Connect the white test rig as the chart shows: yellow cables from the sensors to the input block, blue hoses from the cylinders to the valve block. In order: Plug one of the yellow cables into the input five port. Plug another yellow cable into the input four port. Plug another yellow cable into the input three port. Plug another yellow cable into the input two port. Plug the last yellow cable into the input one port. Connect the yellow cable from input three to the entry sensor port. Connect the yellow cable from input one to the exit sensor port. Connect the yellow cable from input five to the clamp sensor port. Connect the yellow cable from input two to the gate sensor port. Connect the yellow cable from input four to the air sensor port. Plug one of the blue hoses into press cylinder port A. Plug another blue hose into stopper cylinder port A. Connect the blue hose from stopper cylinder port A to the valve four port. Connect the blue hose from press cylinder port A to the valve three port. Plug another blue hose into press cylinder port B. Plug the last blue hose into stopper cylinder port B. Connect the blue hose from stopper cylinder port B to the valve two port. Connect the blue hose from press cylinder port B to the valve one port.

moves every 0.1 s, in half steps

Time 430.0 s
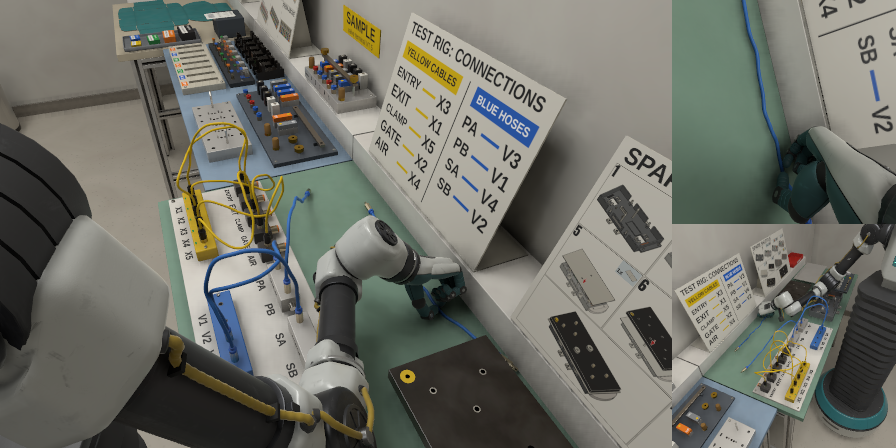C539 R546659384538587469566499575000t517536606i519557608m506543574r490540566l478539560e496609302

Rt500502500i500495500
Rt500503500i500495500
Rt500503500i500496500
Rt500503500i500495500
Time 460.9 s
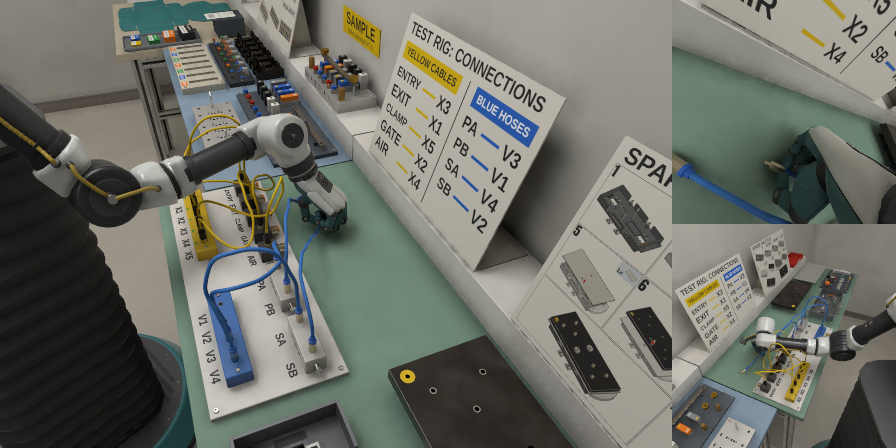C539 R493658439479598498597521484000t518535605i519556607m507543572r490540565l479539558e409609402

R500490500m500500497r500500497l501500497
R500482500t503521487i505480486m500500497r500500497l501501497
R504472498m500500497
R508468499t503521486i505479485m500500497r499500497l500500498
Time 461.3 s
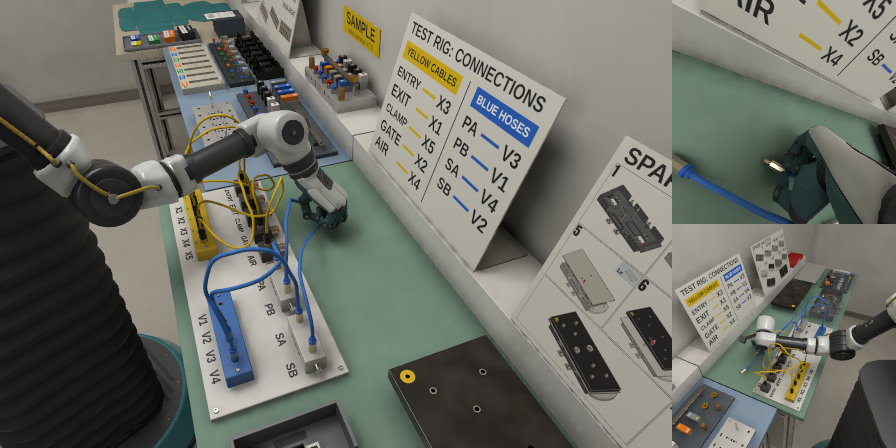C539 R493656439479598498597521484000t518536606i519556608m507543569r491540561l480540555e410609402

R513464498m500500497r499500497l500500498
R513464498
R510470498m500500497r500501498l500501498
R504480498
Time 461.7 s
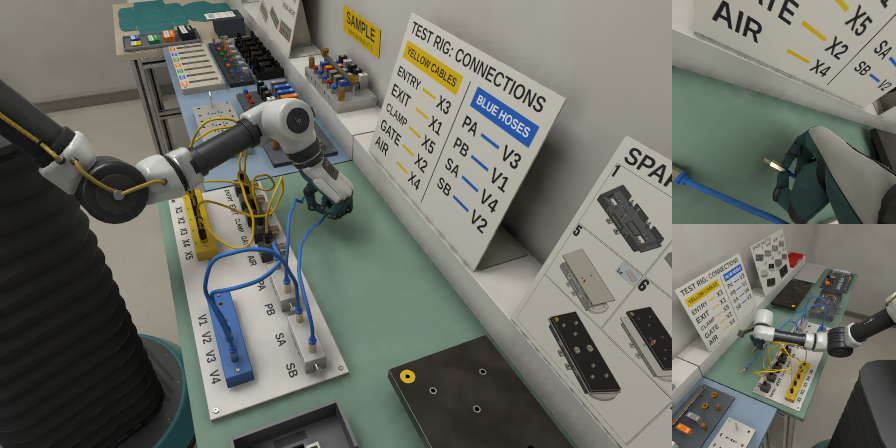C539 R496650439479598498597521484000t518536606i519556608m507543565r490540558l479540552e413607402

hold
Rm500501499r500501499l500501499
hold
hold
Rm500501499r500501499
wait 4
